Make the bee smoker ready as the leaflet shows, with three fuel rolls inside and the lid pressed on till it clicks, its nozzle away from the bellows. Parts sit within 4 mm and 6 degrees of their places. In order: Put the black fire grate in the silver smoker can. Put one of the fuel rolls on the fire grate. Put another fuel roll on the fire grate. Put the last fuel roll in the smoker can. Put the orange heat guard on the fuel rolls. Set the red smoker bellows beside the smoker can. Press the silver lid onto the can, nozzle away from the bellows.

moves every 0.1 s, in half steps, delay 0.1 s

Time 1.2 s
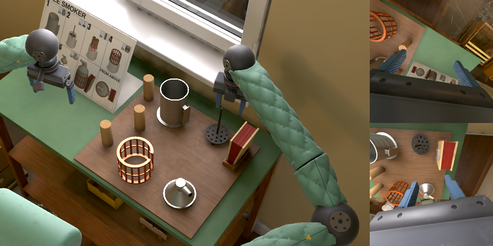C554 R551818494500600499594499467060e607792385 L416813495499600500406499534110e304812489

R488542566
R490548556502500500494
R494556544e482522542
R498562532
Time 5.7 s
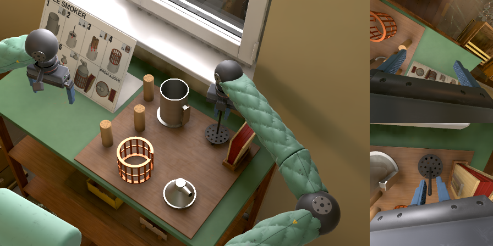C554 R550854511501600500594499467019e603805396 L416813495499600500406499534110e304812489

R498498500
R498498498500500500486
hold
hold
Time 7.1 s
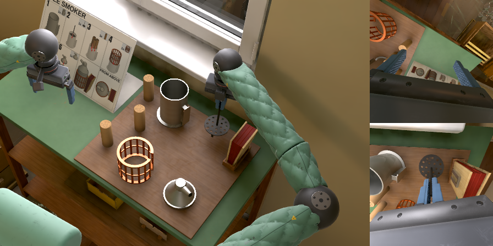C554 R547840513501600500594500467006e602801398 L416813495499600500406499534110e304812489

R482418514
R478418514
R474422514
R464430518
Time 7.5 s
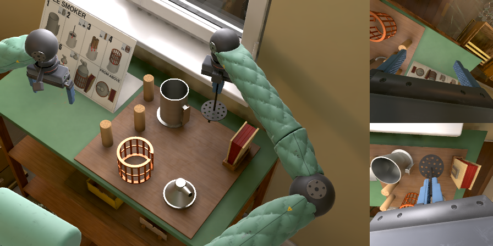C554 R543823516500600500594500467006e597793403 L416813495499600500406499534110e304812489

R454436524e458468548
R440458530
R432474536
R426488540
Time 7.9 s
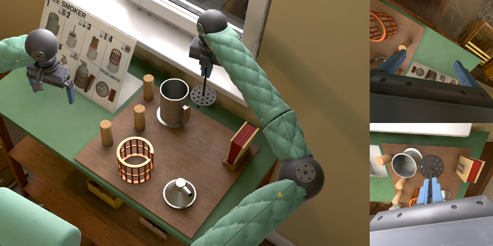C554 R531812522501600500594499467006e590786411 L416813495499600500406499534110e303812489

R422494540
R424498538
R430498532e444498554
R450498522
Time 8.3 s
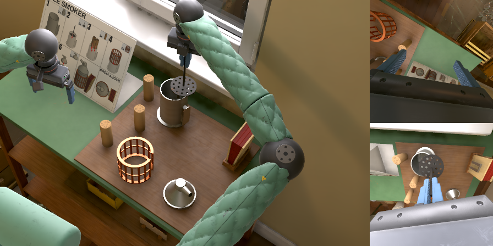C554 R515811532501600500594499467006e578784423 L416813495499600500406499534110e304812489

R470496512
R488498504
hold
hold
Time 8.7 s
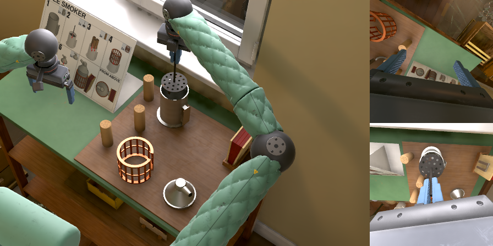C554 R509812535501600500594499466006e573783428 L416813495499600500406499534110e304812489

hold
R500498496
R502504496
R504514498
R506522498
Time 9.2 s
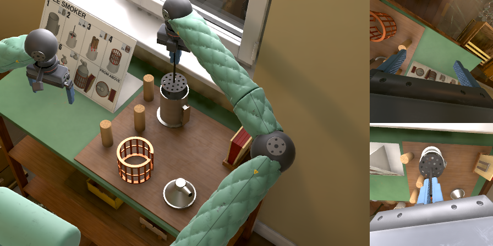C554 R508812534501600500594499467006e573783428 L416813495499600500406499534110e304812489

R504530498
R502538496
R500542496
R500544494500500502500
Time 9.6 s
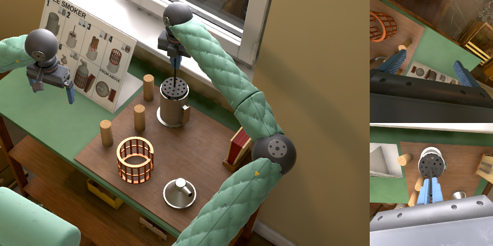C554 R509819535501600500594499467006e574787428 L416813495499600500406499534110e304812489

R500542496
R500538496
R500526496e494516510
R500514498
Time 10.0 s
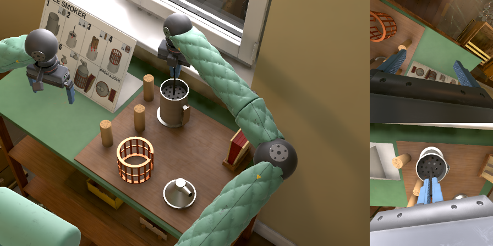C554 R509830534500600500594500466006e576792428 L416813495499600500406499534110e304812489

hold
R502498496
R502496496
hold
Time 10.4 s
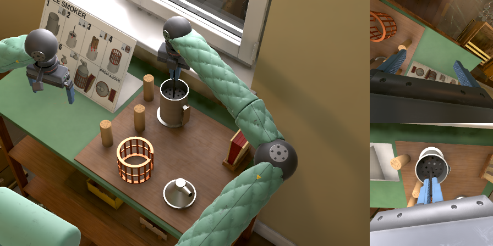C554 R509832534500600500594500467006e577793428 L416813495499600500406499534110e304812489

hold
R500502498
R502512498
R504526498
R504540500
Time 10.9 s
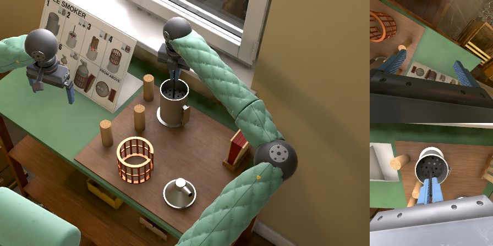C554 R509834534500600500594500467006e577794428 L416813495499600500406499534110e304812489

R504548500
R504548500
R504540498
R502534498
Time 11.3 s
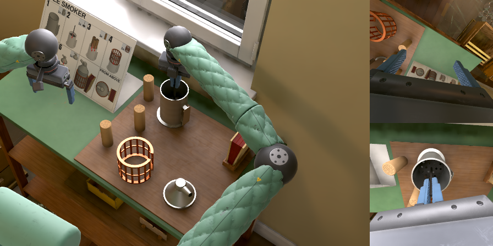C554 R510844535500600500594500467006e578799428 L416813495499600500406499534110e304812489

R502524498
R504520498
R504514498
R502508498
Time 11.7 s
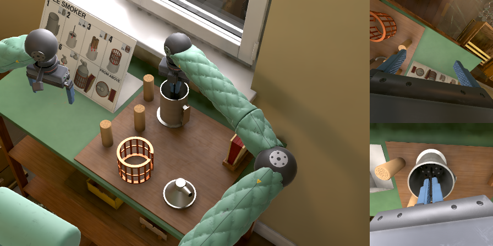C554 R510851535500600500594500467006e578802428 L416813495499600500406499534110e304812489

hold
hold
hold
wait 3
R504494498
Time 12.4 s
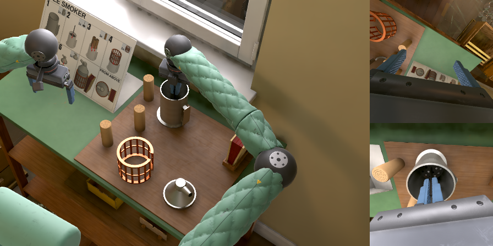C554 R510852535499600500594500467006e578803428 L416813495499600500406499534110e304812489

hold
R502496498
hold
R502498498502500498514
R502498498502500498510
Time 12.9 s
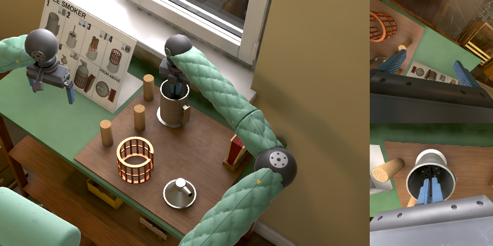C554 R510852535500600500594500467006e578803428 L416813495499600500406499534110e304812489

hold
R500496496500500500500
hold
hold
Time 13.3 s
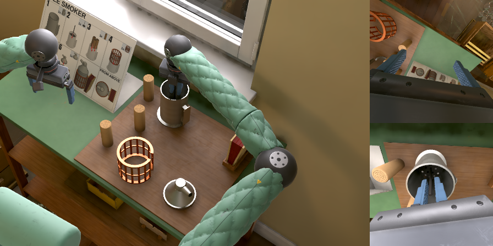C554 R510852535500600500594500466016e578803428 L416813495499600500406499534110e304812489

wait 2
R502490496500500500505
R502478496500500500507
R500456498
R500440498500500500506e484476510
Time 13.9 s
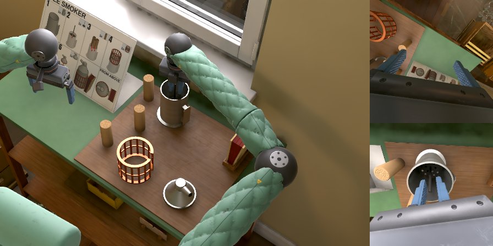C554 R510849535500600500594500466023e578802428 L416813495499600500406499534110e304812489

R502436496
R504440492500502500508
R516456484500512500500
R528468476500526500507
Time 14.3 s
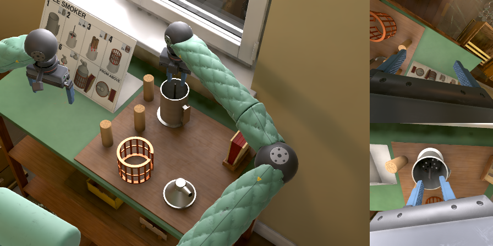C554 R511836534500600500594500465037e578796428 L416813495499600500406499534110e304812489

R536484470500532502500 L508500498e502500502
R540492466500534502508 L512504498500498500495e506490502
R542494466500534500500 L518510500500494500500e506484502
R540490468500534500507 L526516500500492500490e506478502
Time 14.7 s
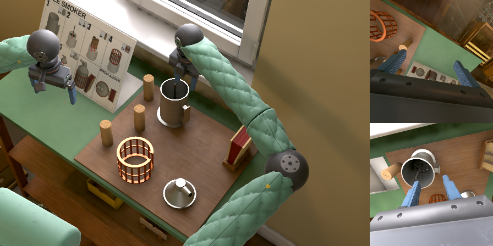C554 R519833528500600500582500443052e583794421 L417814495499600500405499533107e304810489

R542492468500534500500e520500476 L530522500500492500500e512476504
R542488470500532500508 L532520498502492500496e514472506
R540488470500534500500 L532518498502492500500e516470506
R538492470500534500507 L532518498500492500496e518474506
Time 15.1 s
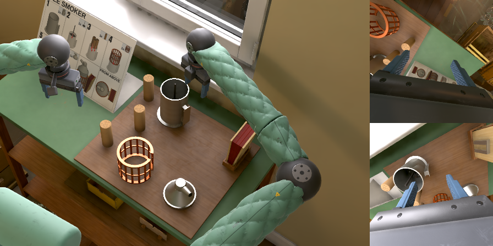C554 R528832522500600500565500424067e590792413 L424819496499600500404499527096e305803489

R538492470500534500500 L532518500500490498500
R540490468500534500507 L532518502500490498496
R538492470498534500500 L532520504500492500500
R538496472498534500504 L532522504500492500495
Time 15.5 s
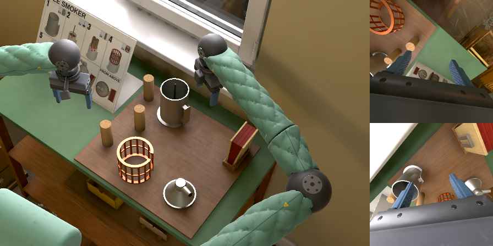C554 R536831515500600500543500410081e595792405 L431824497499600500402499520088e309800490

R536502472500532500500 L530520504500492500500
R536504470500534500504 L528520504502492500496e530506516
R536506468500534500500 L530522502502490500500
R536508468500534500504 L528522500500490498496
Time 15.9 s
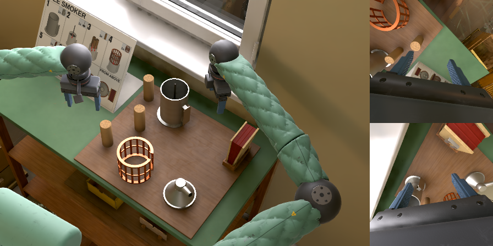C554 R544831510500600500518500402089e600792398 L437829498499600500401499513079e315801493

R536510468500534500500 L530524500500492498500
R534506470500534500504 L530520502500492500496
R534506466500534500500 L526524502500492500500
R534508464500532500504 L524526502500492500497
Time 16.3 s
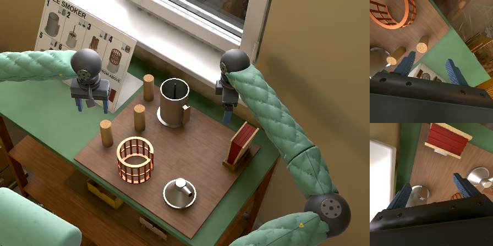C554 R552834503500600500492500400097e605794390 L444834499499600500400499506071e320803496

R532510466500532500500 L520526502500492500500
R532510468500534500504 L518526500502494500497
R532508468500534500500e510504474 L514530500502494498500
R532506468500532500504 L510530500500494498500e512516506
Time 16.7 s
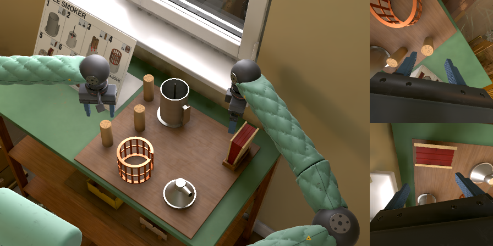C554 R560837496499600500467500406105e609796381 L449841499499600500400499501065e325805498

R530504468500534500500 L508532498500494500500
R526504470500530500500 L510528498500494500497
R522506478498522498500 L508524498
R514500488500514498500 L502512500
